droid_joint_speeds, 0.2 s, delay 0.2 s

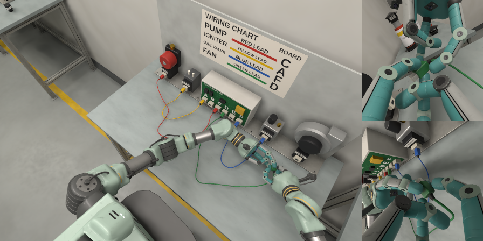R joints 90 53 -93 107 87 -44 -147, 612 -161 1031, 56 53 -64, -51 -38 -77, 35, tips 0 28 103, 22 12 147, -21 12 147. L joints 58 3 -44 50 143 -72 29, 615 -146 1020, -1 -100 -3, -100 1 3, 22, tips 0 -28 103, 13 -4 148, -14 -4 148. Torso joints 376. Base. Camera 155 -128 1896, 35 39 -85, 71 -71 -3

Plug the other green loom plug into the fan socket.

[0.00, -0.01, 0.00, -0.01, 0.00, 0.00, 0.00, 0.75, 0.000, 0.000, 0.000, 0.000, 0.000, 0.000, 0.000, 0.000, 0.000, 0.00, 0.00, 0.00, -0.02, 0.01, -0.01, 0.00, 0.95, 0.000, 0.000, 0.000, 0.000, 0.000, 0.000, 0.000, 0.000, 0.000, 0.000, 0.000, 0.000, 0.00]
